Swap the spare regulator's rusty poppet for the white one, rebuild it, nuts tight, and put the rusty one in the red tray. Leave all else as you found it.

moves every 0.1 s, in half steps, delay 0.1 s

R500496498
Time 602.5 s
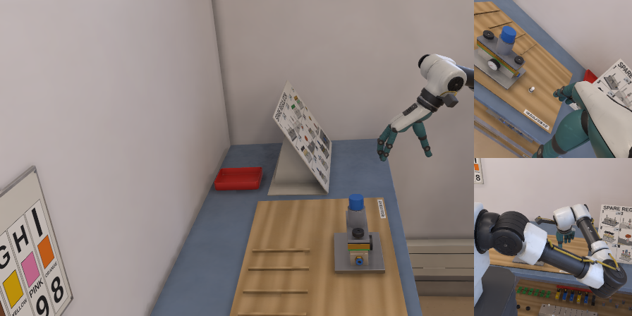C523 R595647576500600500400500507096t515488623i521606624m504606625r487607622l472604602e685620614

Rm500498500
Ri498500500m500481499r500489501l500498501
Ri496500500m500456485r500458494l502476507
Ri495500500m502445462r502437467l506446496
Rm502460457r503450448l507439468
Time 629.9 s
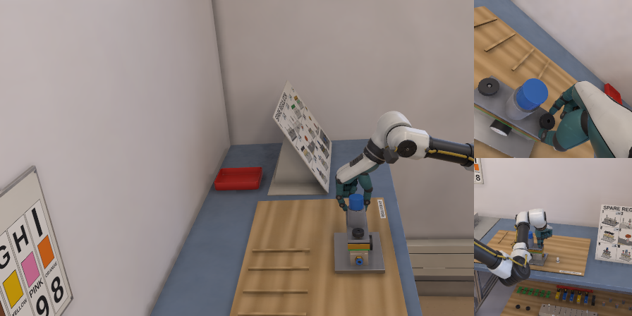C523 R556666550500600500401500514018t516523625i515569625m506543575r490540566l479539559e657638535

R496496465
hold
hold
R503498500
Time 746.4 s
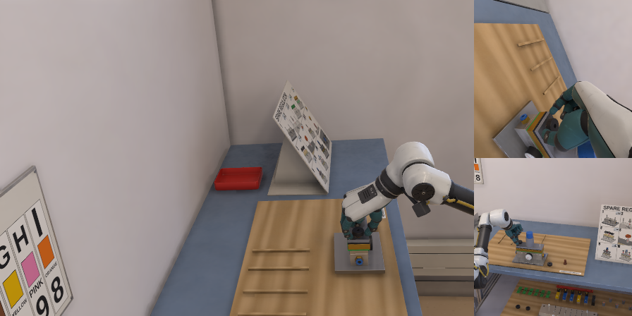C523 R554666515495593537401499488013t515527624i515566625m507543575r490540566l479539559e649654489

R503496550t501501500
R480498550i500499500
R471498514i500494500
R476496468
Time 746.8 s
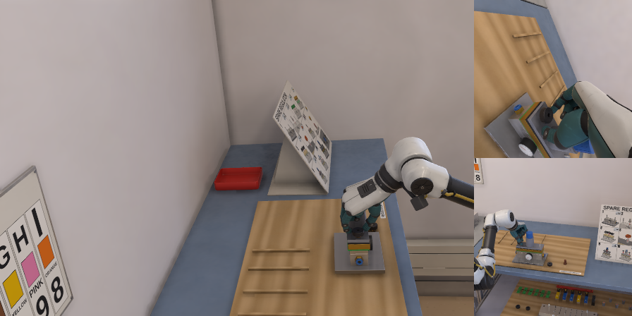C523 R551666522495593537401500488013t516528624i515567625m507543575r490540566l479539559e648653497

R500494443i500499500
R525494446t502503500
R534494482t505508499
R528496527t502504499
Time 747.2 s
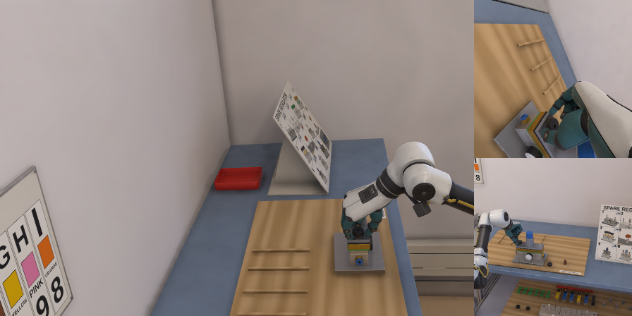C523 R553666513495593537401499487013t515527625i515566625m507543575r490540566l479539559e649654489

R501498552t500501500
R479500548
R471500514t499499500i499494499
R476496468
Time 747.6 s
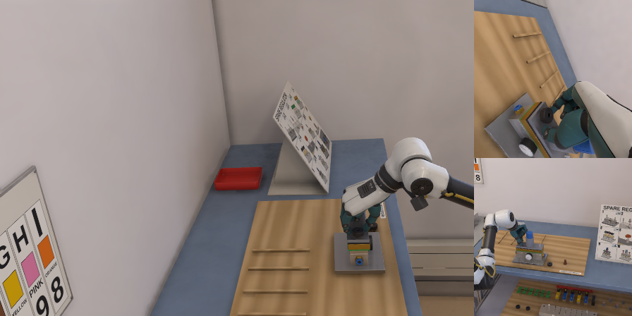C523 R550666521495593536401500488013t514527624i515566625m507543575r490540566l479539559e648653497

R502492443
R526490448t503503500i501500500
R534492485t505508499i500501500
R526496528t502504500
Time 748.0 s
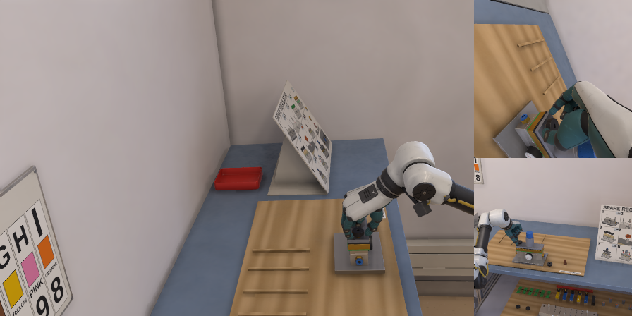C523 R553666513495593537401499487013t515527624i515566625m507543575r490540566l479539559e649654489

R501498552t501501500
R479496548t500499500i500498500
R470498510i500494499
R475496466
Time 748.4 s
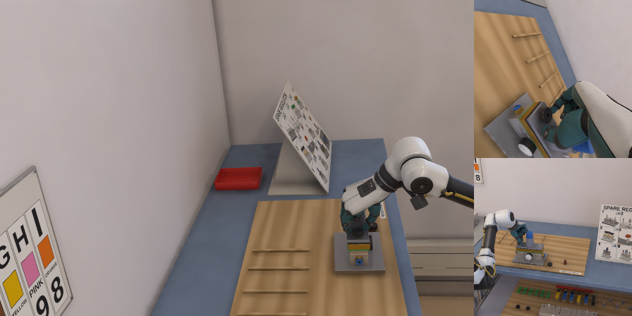C523 R551666522495593537401500488013t515527624i515567626m507543575r490540566l479539559e647653497

R500496443i500499500
R525494446t503504500
R534494482t506509499
R526496525
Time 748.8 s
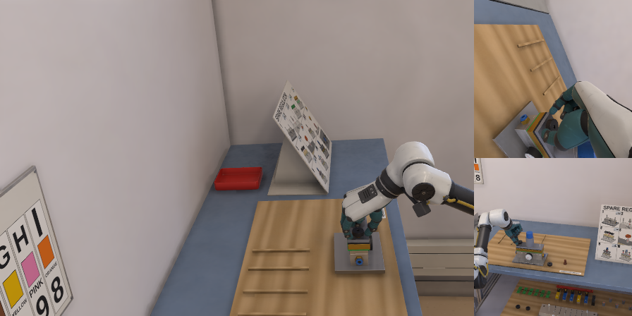C523 R553666513495593537401499487013t515527625i515566626m507543575r490540566l479539559e649654489

R501498552t500501500
R479498548
R471498514
R477496470
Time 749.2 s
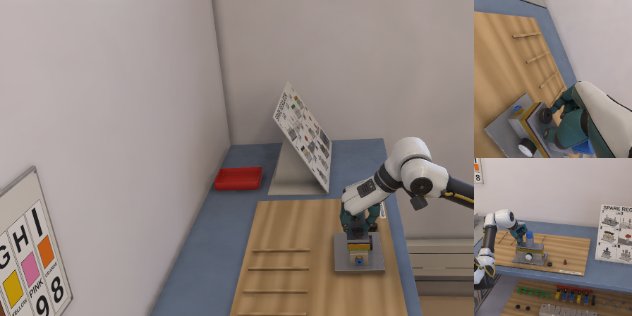C523 R550666521495593536401500488013t515528624i515567626m507543575r490540566l479539559e647653497

R501494444
R522494446
R530494483t506508499
R526498528
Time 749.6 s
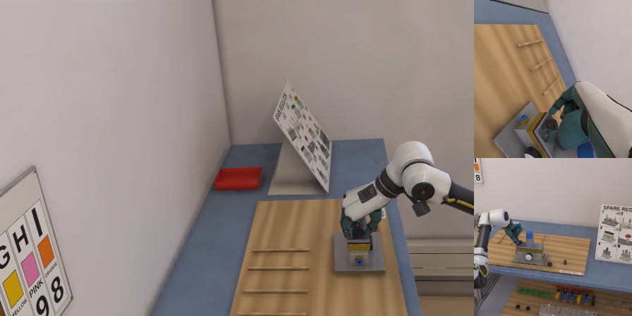C523 R553666513495593537401499487013t515527625i515566626m507543575r490540566l479539559e648654489

R504498555t501501500
R480498550
R470498510t499499500
R476496465
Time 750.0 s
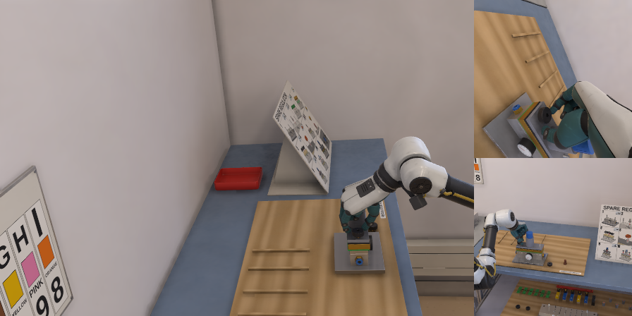C523 R550666522495593537401500488012t516528625i515567626m507543575r490540566l479539559e647652497

R500496440
R524494445
R534494482t507509499
R529496528
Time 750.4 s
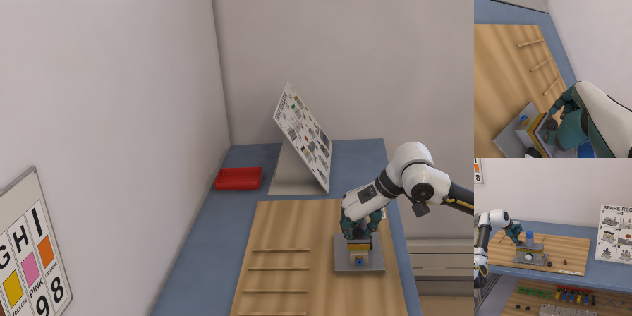C523 R553666513495593537401499487014t515526624i515566626m507543575r490540566l479539559e649654489

R505498554t501502500
R482498549t499500500
R473498510t499499500
R476496465
